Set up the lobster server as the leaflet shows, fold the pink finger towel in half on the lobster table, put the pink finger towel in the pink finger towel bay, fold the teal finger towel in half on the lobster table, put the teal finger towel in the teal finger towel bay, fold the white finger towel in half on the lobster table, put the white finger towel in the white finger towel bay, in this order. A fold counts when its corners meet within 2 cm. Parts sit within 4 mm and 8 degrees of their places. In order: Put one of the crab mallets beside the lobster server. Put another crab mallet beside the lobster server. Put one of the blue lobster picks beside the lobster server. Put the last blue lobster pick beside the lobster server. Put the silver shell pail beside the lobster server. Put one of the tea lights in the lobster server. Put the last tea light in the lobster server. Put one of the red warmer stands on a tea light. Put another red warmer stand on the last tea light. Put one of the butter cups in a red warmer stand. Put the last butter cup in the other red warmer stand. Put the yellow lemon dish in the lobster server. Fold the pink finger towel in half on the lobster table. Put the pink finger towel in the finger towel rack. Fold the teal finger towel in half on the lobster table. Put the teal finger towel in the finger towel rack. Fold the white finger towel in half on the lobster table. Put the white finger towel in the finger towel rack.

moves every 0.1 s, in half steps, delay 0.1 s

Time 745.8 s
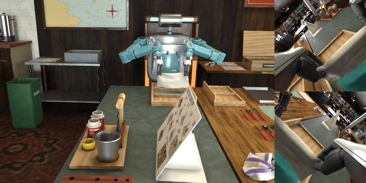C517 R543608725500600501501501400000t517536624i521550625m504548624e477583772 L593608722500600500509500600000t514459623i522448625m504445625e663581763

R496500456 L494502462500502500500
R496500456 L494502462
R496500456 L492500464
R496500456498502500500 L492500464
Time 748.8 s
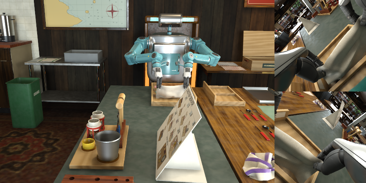C517 R540626693501600505500505400000t517536624i521550625m504548624e489585767 L589626697501600506511494599000t514459623i522448625m504445625e652585760

R499516482502500500500 L498510472
R497516482 L501514474
R499516484 L499514476502500500500
R499518486 L499516476
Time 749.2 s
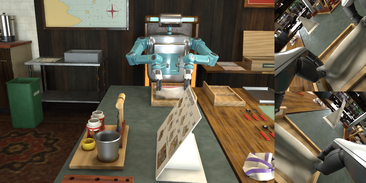C517 R540629690501600507500507400000t517536624i521550625m504548624e492586766 L589628691501600507511493599000t514459623i522448625m504445625e648585759

R499518486502500500500 L499516476
R499518486 L499520478500500500500
R499516486 L499522480
R497518486500502502500 L497522482502500500500
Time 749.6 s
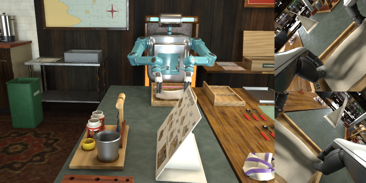C517 R540633687501600508500508400000t517536624i521550625m504548624e495586766 L588632686501600508511492599000t514459623i522448625m504445625e643585758

R497520486 L499520480
R499520486502500500500 L499520480
R499520488 L501520482
R499520488 L499522484
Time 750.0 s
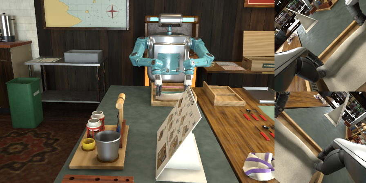C517 R540637684501600509500509400000t517536624i521550625m504548624e499586765 L588637682501600509511491599000t514459623i522448625m504445625e639586758

R497522488 L499522484
R499522490 L497522484500500500500
R502518492 L499520486
R500516492 L499518488
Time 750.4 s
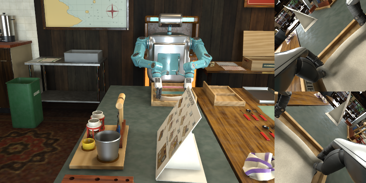C517 R539641682501600509499509400000t517536624i521550625m504548624e503587765 L588641679501600509511491599000t514459623i522448625m504445625e634587757

R500514492 L501516490
R500512494 L499512490
R500508496 L500508492
R500506498 L500506496i498510496
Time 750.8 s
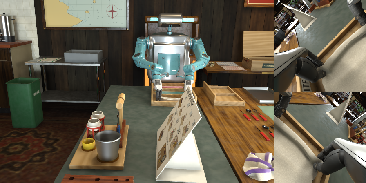C517 R539644680501600509499509400000t517536624i521550625m504548624e505587765 L588644677501600509511491599000t514459623i522448625m504445625e631587757

hold
L500502500
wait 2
R500500502t500512496i499492497m500499500 Lt502490497i498508497m500503499
Rt499504498i499501499m500507501 L500500502t502499499i499499499m500497499
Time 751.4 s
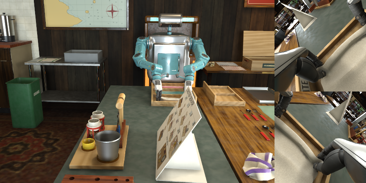C517 R539644680501600509499509400000t517536624i521550625m504548624e505588765 L588645677501600509511491599000t514459623i522448625m504445625e630587758

R500500504t499494500i500515501m500515501 L500500504t501510501i500489500m500491500
Rt499491501i500517501m500514501 Lt501513501i500487500m500489500
Rt499490501i500514500m500512501 L500500502t501513502i500487501
Ri500505500 Lt500506500i500494500
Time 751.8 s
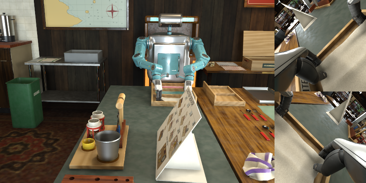C517 R539644681501600509500509400017t515531624i521564626m504562625e504588765 L588645678501600509511491599018t515469624i521437625m504436625e631587758

R500498500t500498500i500501499m500503500 L500496500t500502500
R500494500 L500492500
R500484500 L500486500
R500476500 L500478500
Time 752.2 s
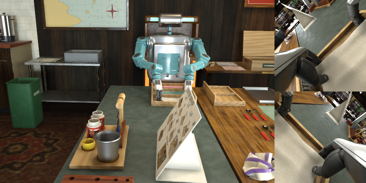C517 R539643681501600509499509400024t515527624i521567625m504566625e504587765 L588644678501600509511491599025t515473624i521433625m504433625e632587757

R500468500 L500468500
R500462500 L500462500
R500458500 L500458500
R500454500e490474495 L500454500e508474494
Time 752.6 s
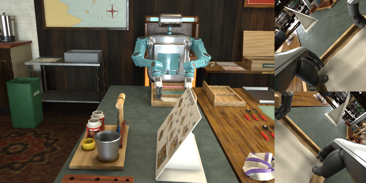C517 R539636681501600509499509400024t515527624i521567625m504566625e502585764 L588637678501600508511491599025t515473624i521433625m504433625e634584757

R500454500 L500454500e508472494
R500456500 L500456500
R500462500 L500464500
R500470500 L500470500
